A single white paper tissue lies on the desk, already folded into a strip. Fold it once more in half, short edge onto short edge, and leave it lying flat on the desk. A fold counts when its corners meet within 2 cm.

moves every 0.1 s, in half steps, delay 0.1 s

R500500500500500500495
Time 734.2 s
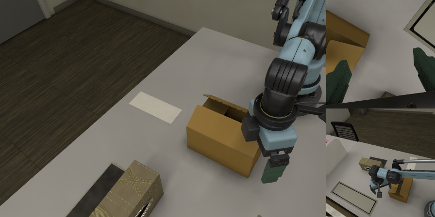C548 R535630328500600500511500401094

R492498511500496500500
R480492527500492500485
R464486547500484500500
R449482566501478502484
R442482577503476501500
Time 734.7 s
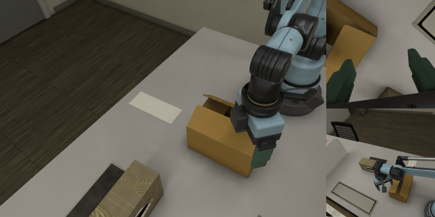C548 R530628335500600500520500402072

R439484581503474501490
R437486580503472501500
R437490580501474502490
R439494581501474502500
R437500582504474503489
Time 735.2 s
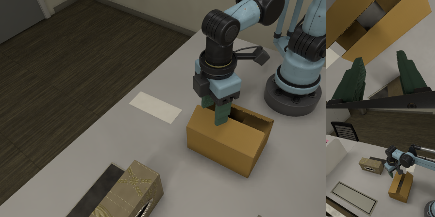C548 R513624357499600500542500409048

R437508580504474503500
R440518578503474501492
R443532574503474501500
R445548571503474501500
R453564560501474502500
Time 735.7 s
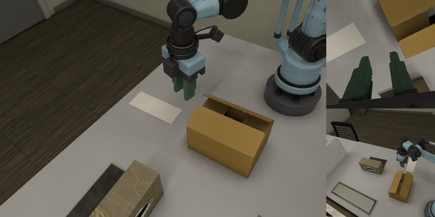C548 R498629378499600501563502422029

R461578549502472504500
R472588536504472503500
R481594524503474501500
R488588516501482502500
R493576508501490502500
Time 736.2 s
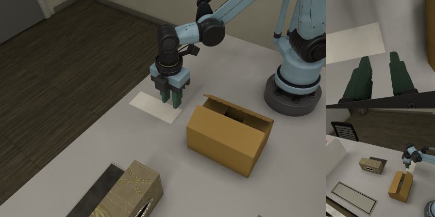C548 R489652388497600502580503440029

R497560504
R500544500
R500526500
R500510500
hold
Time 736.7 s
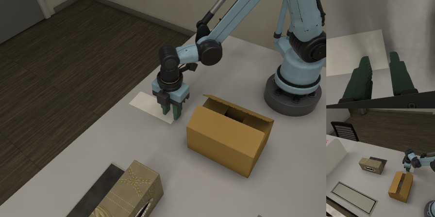C548 R489664389496600502582504442029

hold
R500500500
R502504504
R504506507
R504506507
R504508507499500498500
R505508509
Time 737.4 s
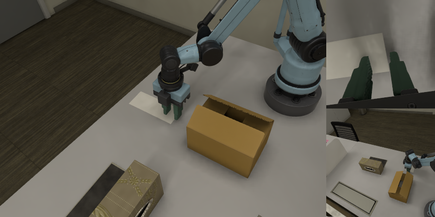C548 R490665390496600502582504442029

R504508507
R502508504
R499510503
R499512503
R500512500
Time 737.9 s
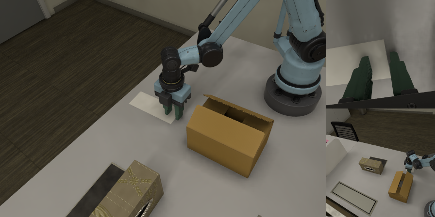C548 R490668392497600502582503442029

R500500500
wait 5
R500502500
R500504500500498500500
hold
hold
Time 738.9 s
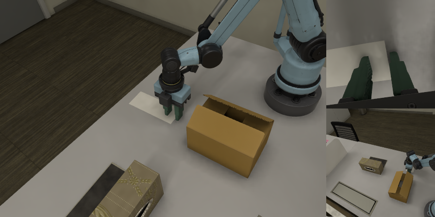C548 R490668392497600502582503443029

hold
hold
hold
hold
R500504500500500500495
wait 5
R502504499500500500495
hold
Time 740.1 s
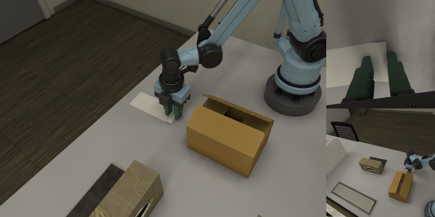C548 R490668392497600502582503443024

hold
R502504499500500500496
hold
hold
R502504499499500498496
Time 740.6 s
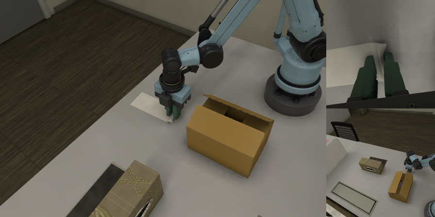C548 R490668392496600502582504443016

hold
hold
R500502500
R500498500499500498494
R502498499500500500494
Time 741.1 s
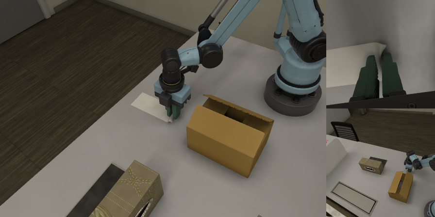C548 R490668392497600502582504443005

R502500499500500500495
hold
R498498501
R496486502
R495474503
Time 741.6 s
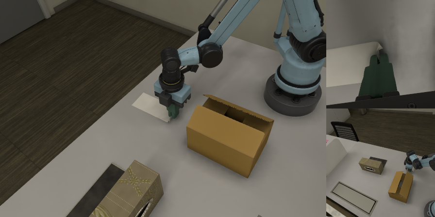C548 R490667392497600502582503443002

R489460508499500498500
R482452512
R474450519499500498500
R467456523499500498500
R462464527
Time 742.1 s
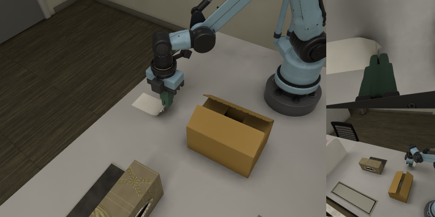C548 R485656395499600501582502443002

R459474529499500498500
R463486525
R471494518
R485498510
hold
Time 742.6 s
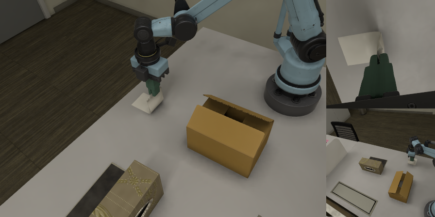C548 R476651401500600501582500443002

hold
hold
hold
R492502507494500494500
R480504513492500489500
R469510522487502484500
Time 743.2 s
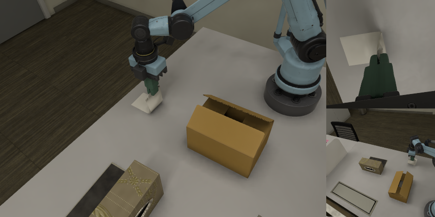C548 R475651403503600498582497443002

R464518526484502479500
R464526526483502477500
R465532524483502477500
R469538522482502476500
R474540519483502477500
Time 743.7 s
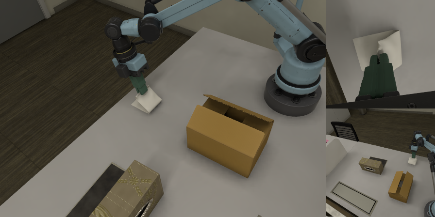C548 R466657409523596483578472444002

R480534513488502482500
R487526509491500487500
R493514504494500494500
hold
R500500500
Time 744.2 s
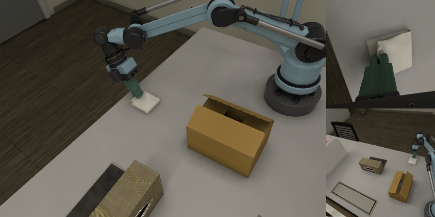C548 R462664412534590474573457446002

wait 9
R500500500500500500522
hold
hold
hold
hold
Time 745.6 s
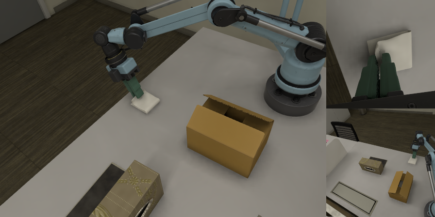C548 R462664412534591474573458446015

hold
R498496501
R494482506
R490472507503506501503
R495472503510528501500
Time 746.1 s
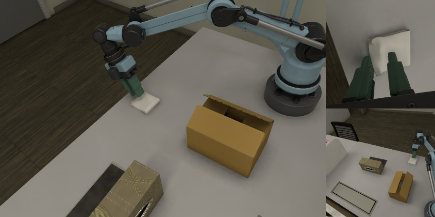C548 R461662412534591474573458446024

R504480495517554502508
R518486488523578504500
R526490481528592505505
R534496475531600503500
R536500474531602503505
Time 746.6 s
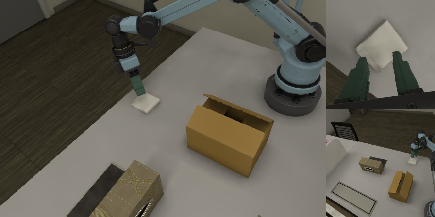C548 R465657410515596478525475407037

R536506474530600504500
R532510476530594504500
R524516482524576503500
R517518489517558502500
R507510496507532501500
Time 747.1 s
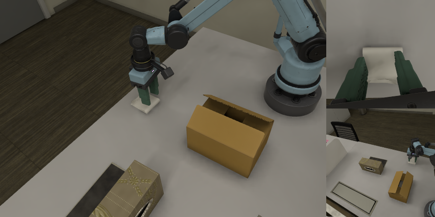C548 R473660404500600498448499415042

R502502499502510499503
hold
hold
hold
hold
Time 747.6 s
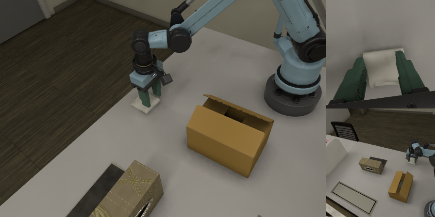C548 R473661403500600500440500420045

hold
R500514500
R498526501
R498528501
R498524501
R498518501
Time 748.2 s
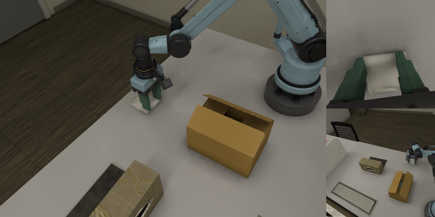C548 R473666403500600500440500420045

R498514501500498500497
hold
R498500501
R496488502500500500496
R492474507500500500509
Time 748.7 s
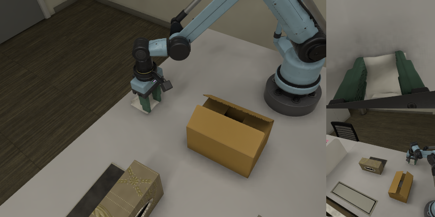C548 R473667404500600500441500419041

R479468516
R464468526
R455482531
R455500534
R469516523
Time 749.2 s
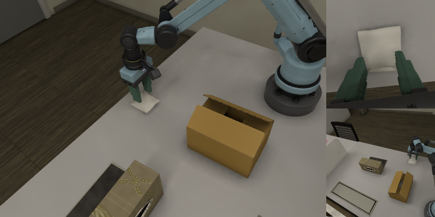C548 R464661410501600500441500419044

R485524510
R493526504
R496524502
R498518501
R498512501
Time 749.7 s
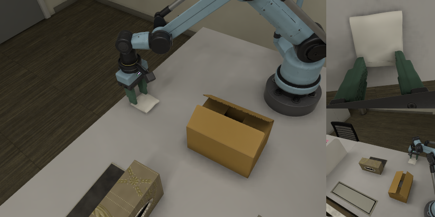C548 R461667412500600500441500419044

hold
R500502500
hold
hold
R500490500
R500476500500500500522
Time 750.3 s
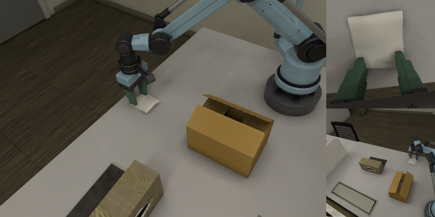C548 R461668412500600500441500419044

R504460498
R507446496500500500540
R513432491500500500540
R517424486500500500540
R525422479500500500532
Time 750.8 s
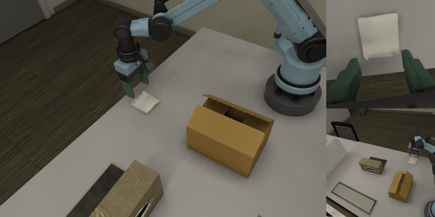C548 R463654411500600500441500419070

R531428477
R530442479
R524462485
R513480491
R504494495
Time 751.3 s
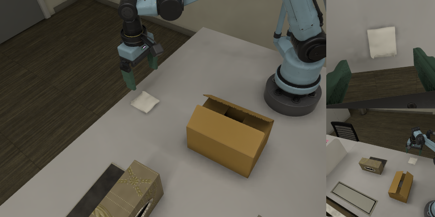C548 R470638406500600500441500419094

hold
hold
hold
hold
hold
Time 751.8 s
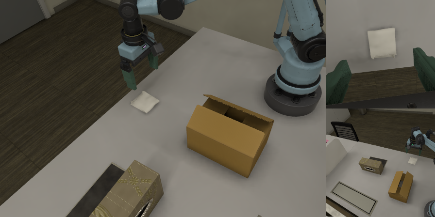C548 R470638406500600500441500419094

hold
hold
hold
hold
hold
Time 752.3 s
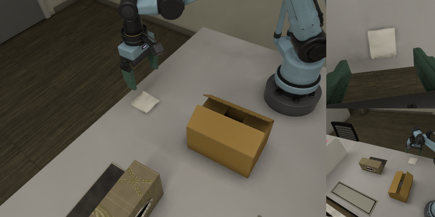C548 R470638406500600500441500419094

done
